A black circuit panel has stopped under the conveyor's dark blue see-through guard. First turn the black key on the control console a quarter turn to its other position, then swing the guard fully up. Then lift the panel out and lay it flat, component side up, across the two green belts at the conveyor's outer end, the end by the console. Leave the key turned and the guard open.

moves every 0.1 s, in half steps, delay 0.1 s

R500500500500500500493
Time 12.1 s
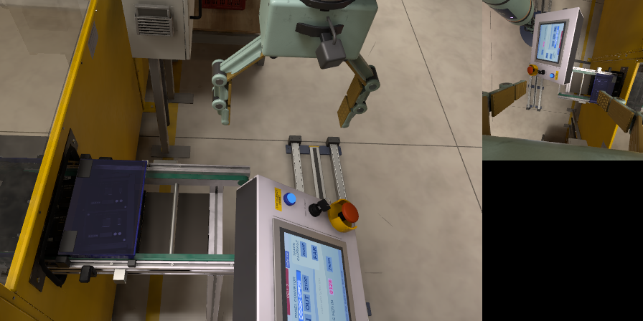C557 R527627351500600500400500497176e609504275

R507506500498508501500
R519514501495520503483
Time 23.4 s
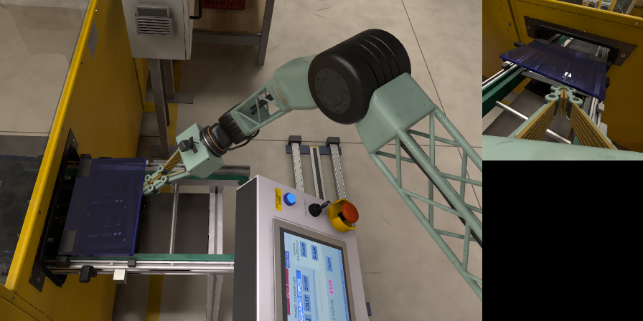C557 R450758392426562476469500595000e554610361

R473416490504512486500
R472410491505510485500
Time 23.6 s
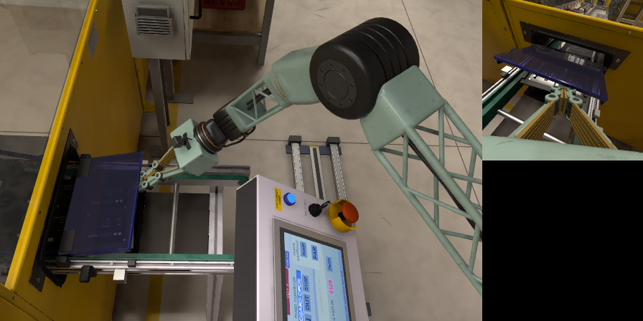C557 R448751391427565479472500596000e553600356

R464412491504510484500
R457410490504512484500
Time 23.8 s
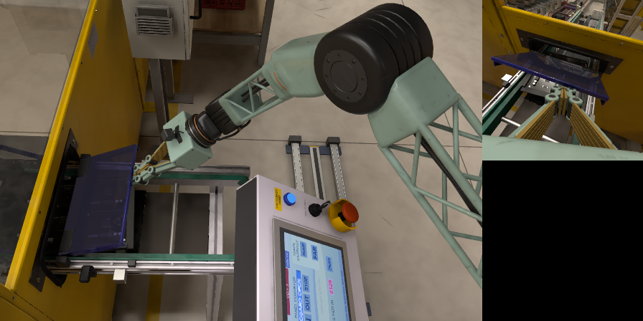C557 R445742390430569483476500597000e551591350

R447418492504512484500
R438422490504512484500
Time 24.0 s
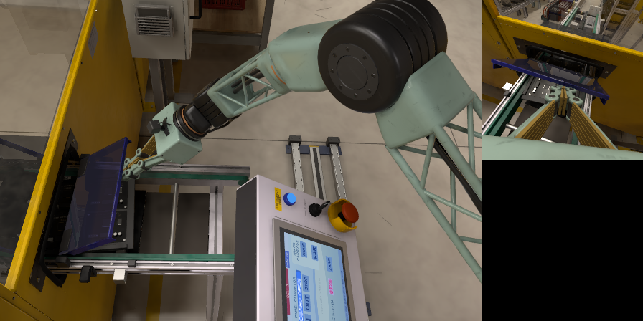C557 R439733390433573487481500598000e549583344

R431432489504512484500
R428442491503512485500
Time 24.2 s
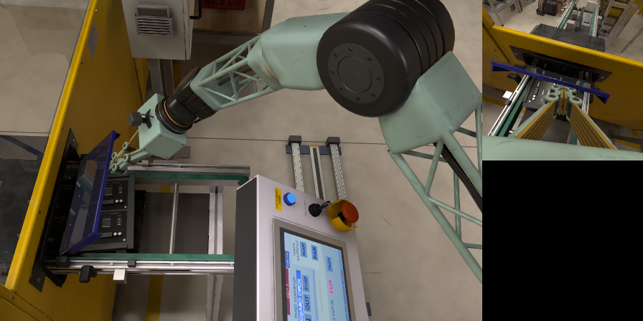C557 R432726388437577490485500599000e546579337

R428454491503512485500
R430464492504512486500
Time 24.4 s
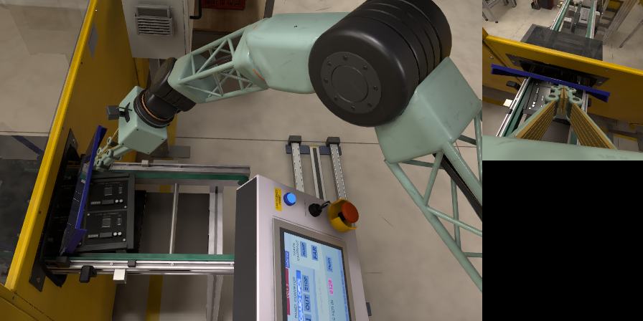C557 R425721388441581492489501599000e542578333

R439476494504510491500
R449484495503510494500
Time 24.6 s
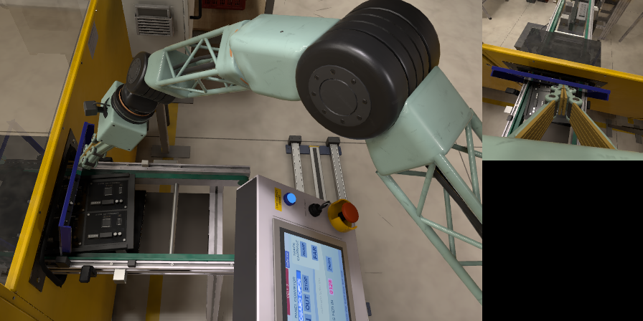C557 R418718387445583495492501600000e539580329

R454490497501508495500
R456490496502506496500
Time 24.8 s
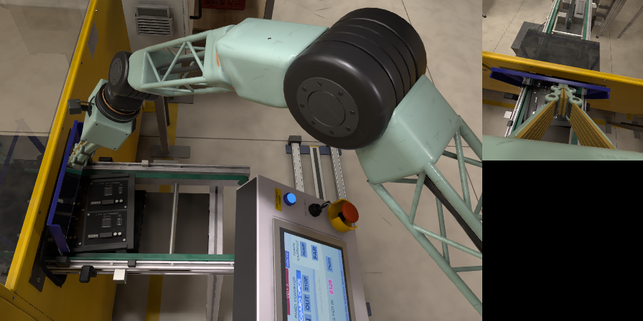C557 R413717386447585497495501600000e536582327

R459496496502506496500
R465498495502506496500
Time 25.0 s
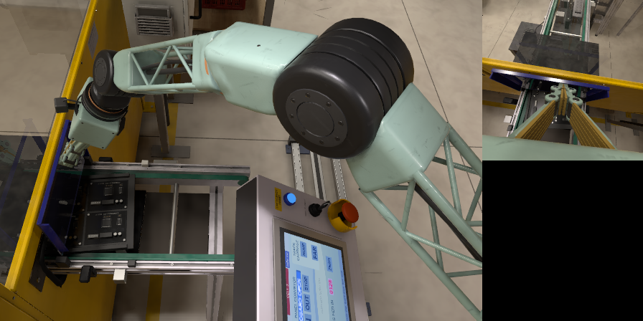C557 R409717386449586498497501600000e533584326

R480496498
hold
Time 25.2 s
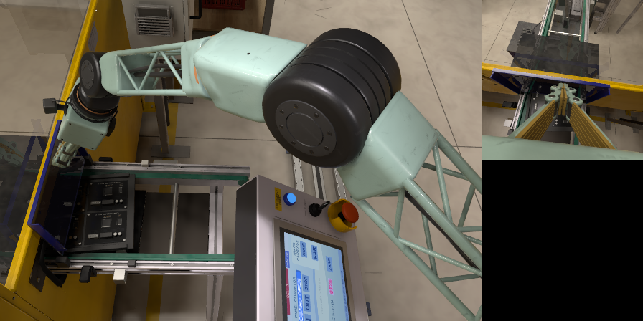C557 R406716386450587499499500600000e531586325

R500498500
hold
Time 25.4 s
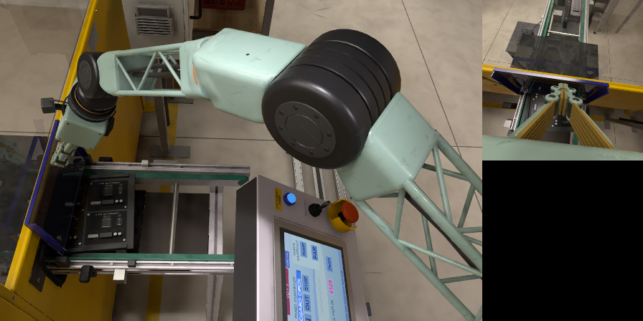C557 R406716386450587500499500600000e531585325

R502504499500500500514
R512512497499500498508
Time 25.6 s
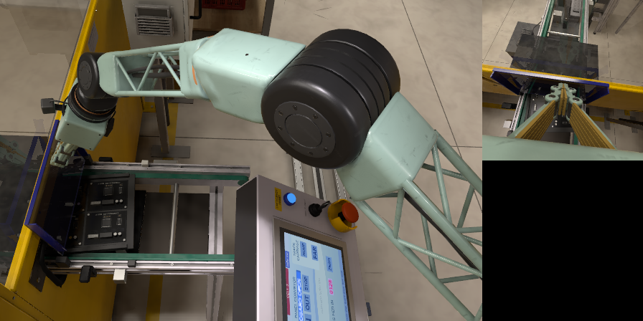C557 R406716386450587500499500600000e531585325

R525526495501500497518
R542544492500500496500
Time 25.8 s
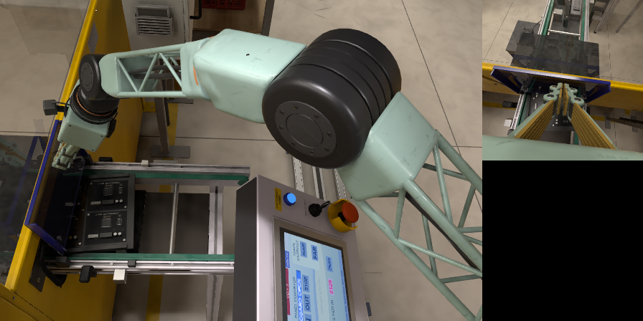C557 R409719385451587500499500600006e532585325

R557558487500500493525
R565568488499500491500
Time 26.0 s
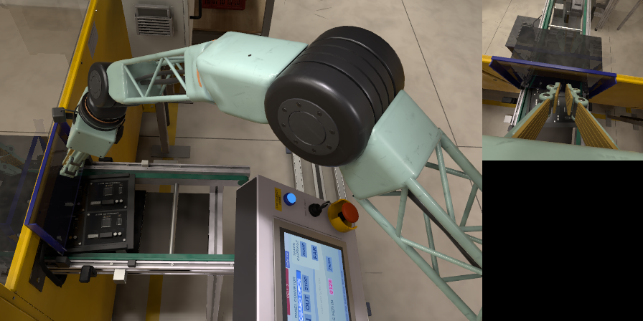C557 R415725384452588500499500600030e533584325

R568572486499500491514
R570572485498500489500
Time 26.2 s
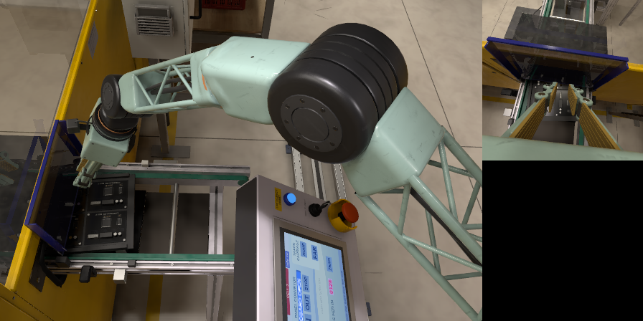C557 R424735382455589500499500600044e533584326

R570570485500500488520
R564566486500500488500
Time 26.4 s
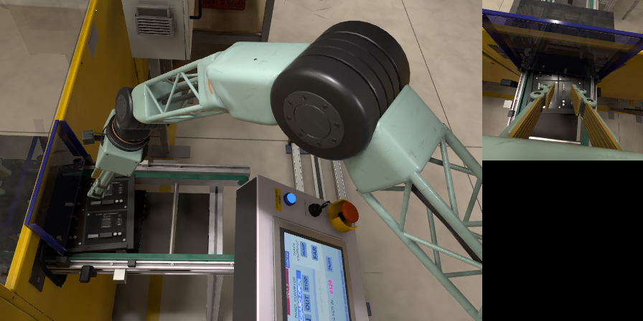C557 R429740381457590500499500600053e534584327

R556560486498500489500
R542544489499500491500
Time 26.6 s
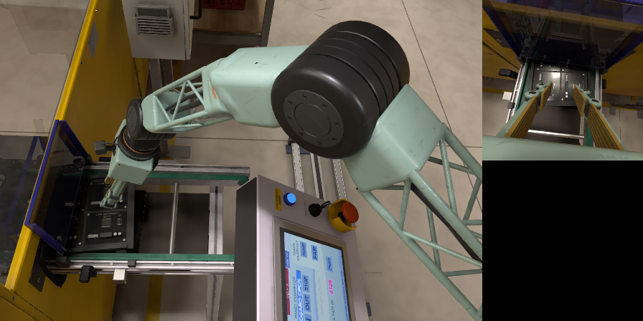C557 R435747380460592500499500600060e534585328

R530528492
R516514495
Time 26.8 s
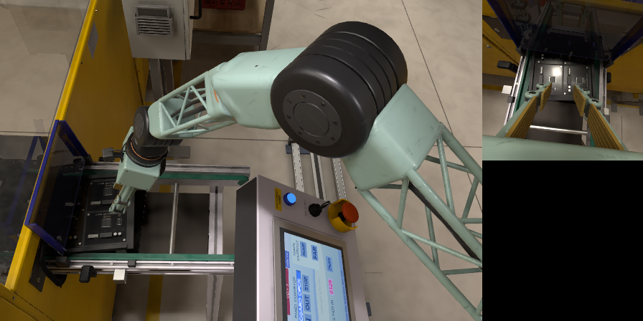C557 R439750379461592500499500600060e534586329

R506508499
R502504499
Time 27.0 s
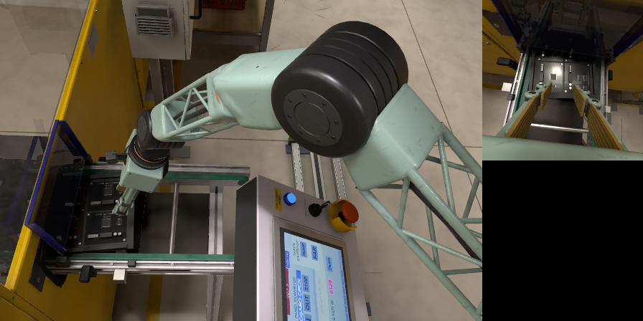C557 R439751379462592500499500600060e534586329

hold
hold
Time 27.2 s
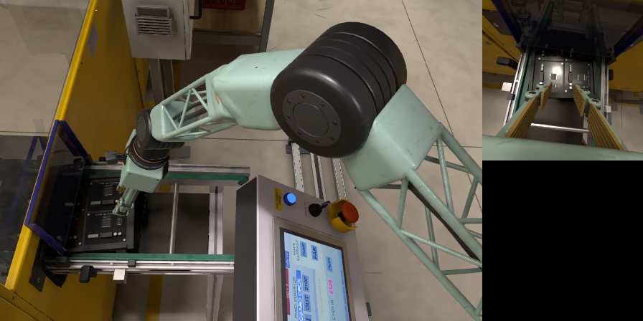C557 R440751379462592500499500600060e534586329

R500500500
R498500501501500497495
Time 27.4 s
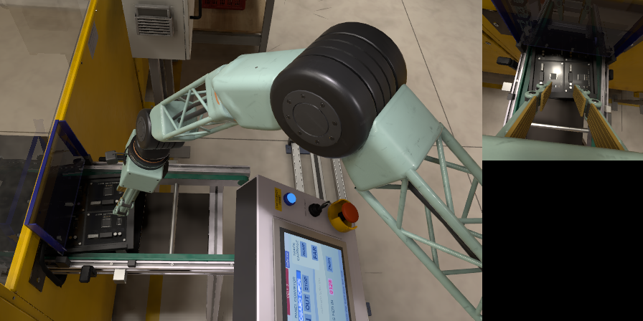C557 R440751378462593500499500600060e534586329

R481504504500498493500
R461508509500494488483
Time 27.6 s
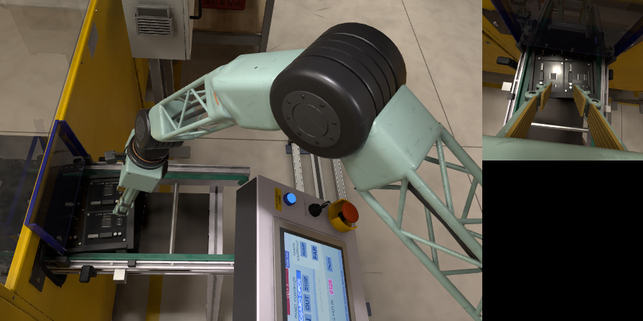C557 R438751379464593500498500600055e533587328

R441514514500492484500
R429514518502490480489
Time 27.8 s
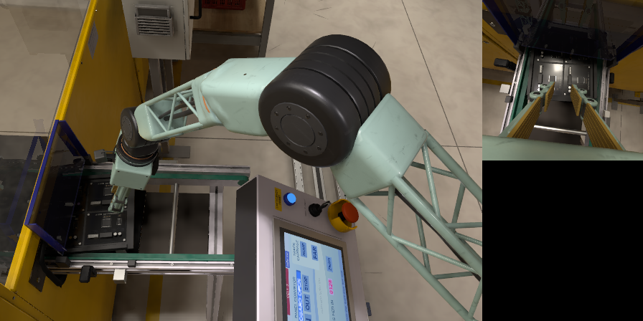C557 R432752380470595498495501600043e529594328

R430520520505490481500
R440530516504492484497
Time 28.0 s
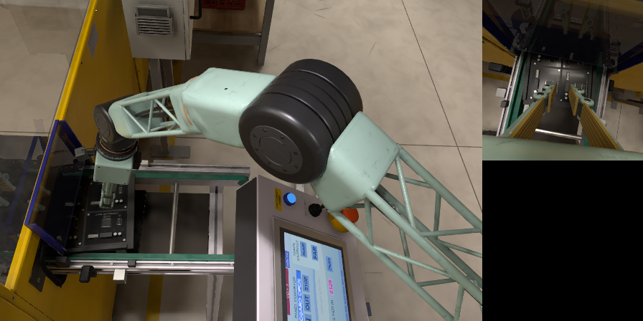C557 R425754382478597497491501600035e523605328

R456538512504496491500
R471546505502498496500
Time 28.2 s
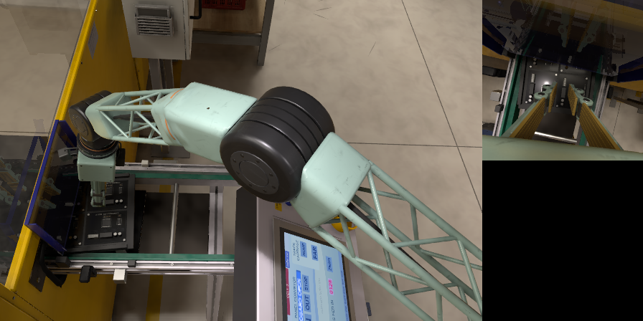C557 R420758384484599497489501599032e519617327

R484544500
R491540501
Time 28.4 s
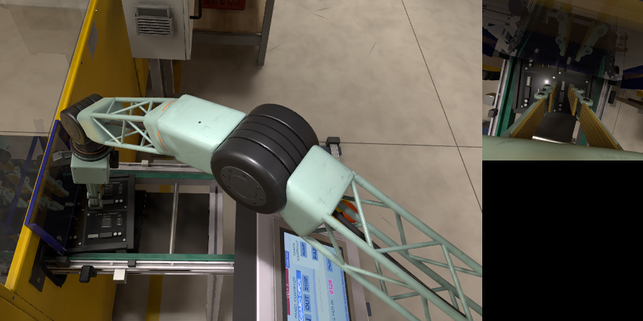C557 R418763384485599497489501599032e517623328

R496528500
R497512499502500503503
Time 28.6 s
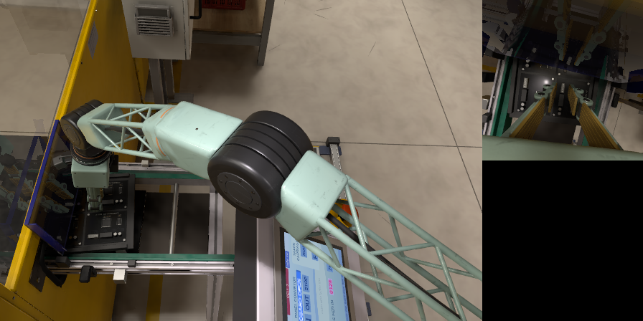C557 R418766384484599498489501599032e517625328

hold
R502500499501500502468
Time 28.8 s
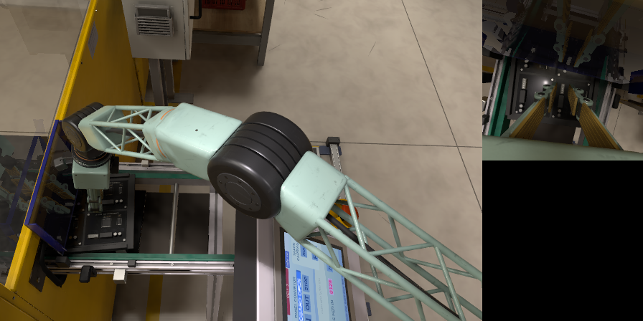C557 R418766384483599498489500599035e517625328

hold
hold
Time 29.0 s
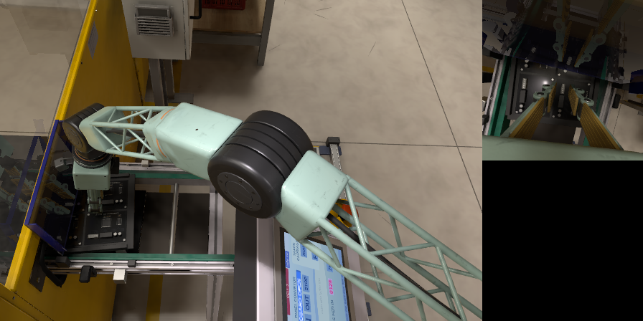C557 R418766384483599498489500599027e517624328

hold
hold
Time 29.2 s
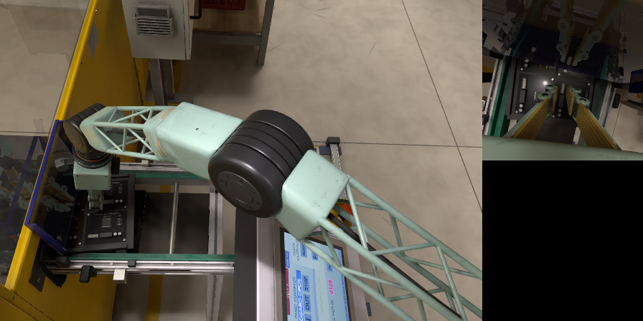C557 R418766384483598498489500599012e517624327

hold
hold
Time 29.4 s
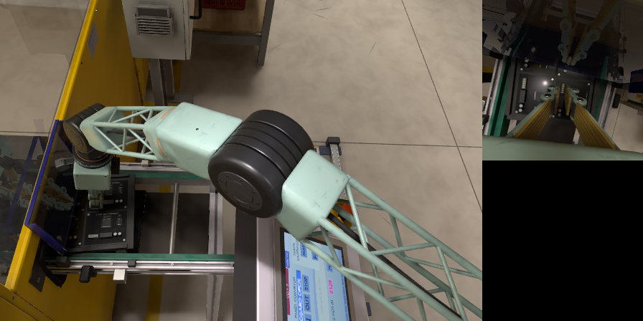C557 R418766384483598498489500599012e517624327

hold
R512492497497508499500
R527486498496516500500
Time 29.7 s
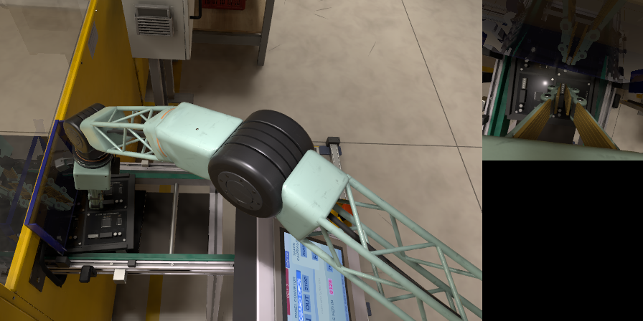C557 R418766384483598498489500599011e517623327

R546482499496516500500
R561484501496510500500
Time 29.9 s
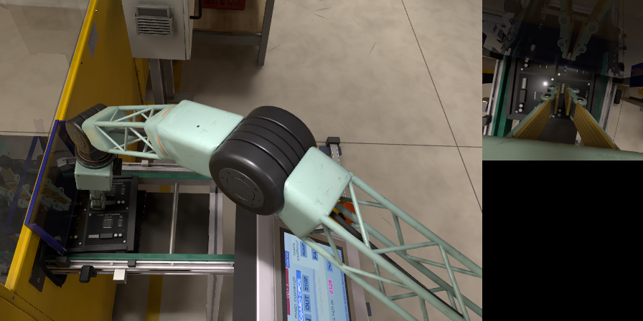C557 R422765384482598499496500600011e519617328

R581486504496504500500
R596486506
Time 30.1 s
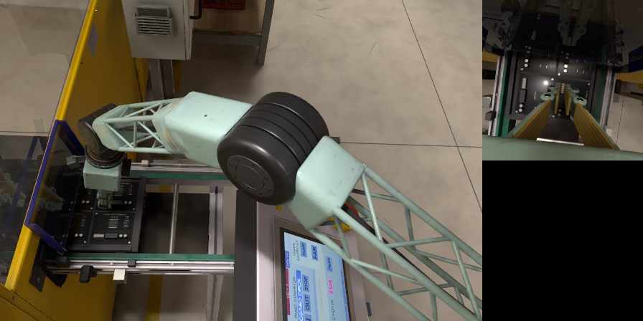C557 R429765384482598499499501600011e523609329

R604476507496494498500
R604468507495490496500
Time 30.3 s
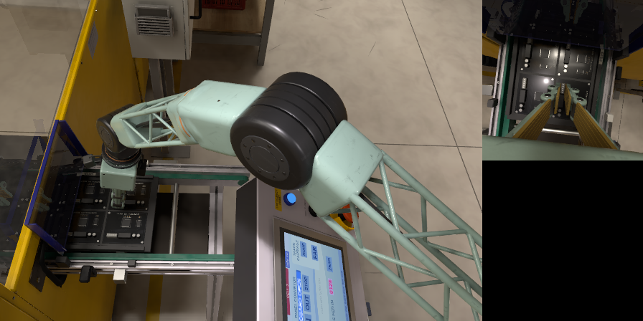C557 R439763384480598499499500600011e528601331

R604458507495484496500
R601456506495478496500
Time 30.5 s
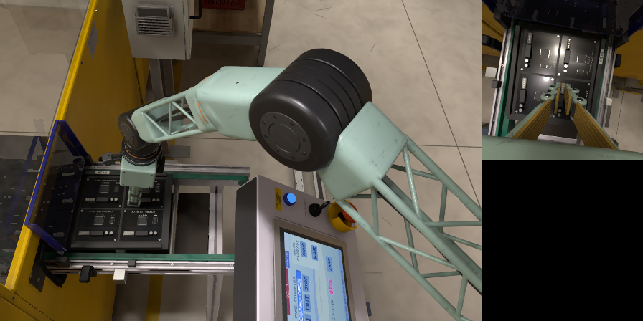C557 R453759385481598498492501600011e534593333

R585466506496468498500
R565480508497458495500
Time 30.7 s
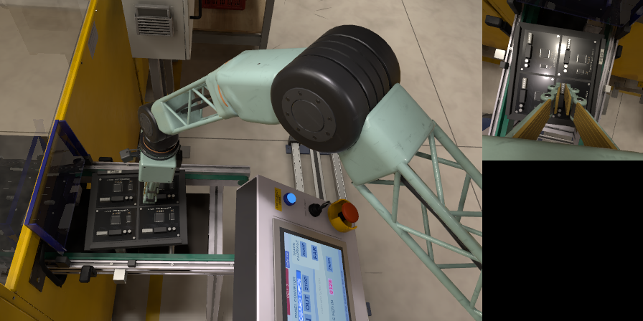C557 R461756385481598496485501599011e539586335

R546492508497452495500
R536496507498450497500
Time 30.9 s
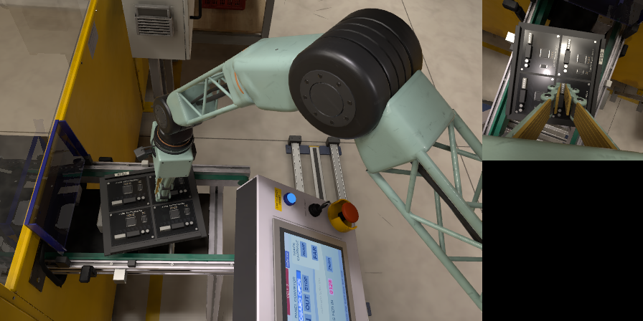C557 R468754386485598492463502593012e541586337

R532498507498450501500
R532498507499452503500
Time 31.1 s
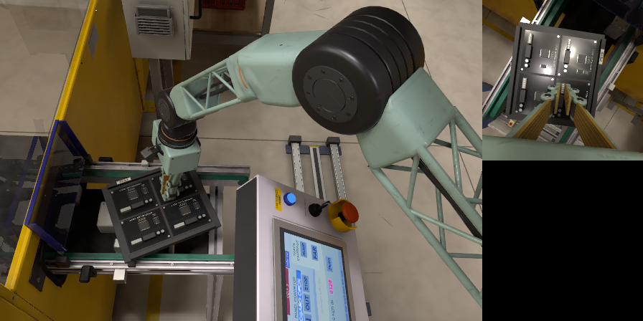C557 R471754387487599489450503586012e542587339

R534498506498452501500
R534498506497452499500
